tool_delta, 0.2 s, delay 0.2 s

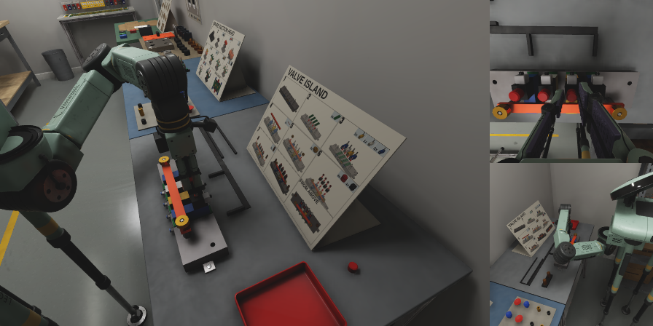R -157 401 436, 0 100 0, 41 0 -91, 25. Base. Camera 517, -4 64 77, 100 6 0

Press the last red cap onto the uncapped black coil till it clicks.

R500501481500500500499
